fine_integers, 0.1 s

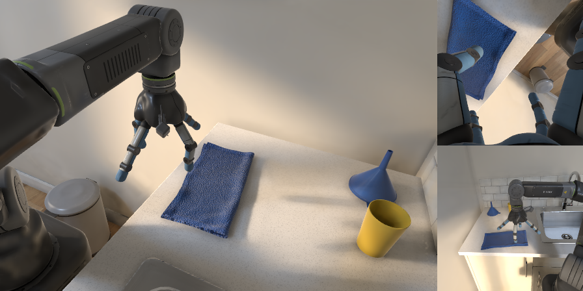R 267 -217 1041, 0 -1 -100, 16 99 -1, 114, tips 0 -66 147, 114 0 129, 0 65 147, -114 0 129. Camera -148 -508 1414, 76 31 -57, 41 -91 5
26695,-21675,104083,-2547,-31289,85,11433,0,-6573,14708,11427,0,12946,1,6460,14700,-11440,0,12943

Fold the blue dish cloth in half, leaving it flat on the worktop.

29909,-17405,106283,-5544,-30950,-25,14401,0,-8073,14708,11419,0,12954,1,8260,14700,-11479,0,12927
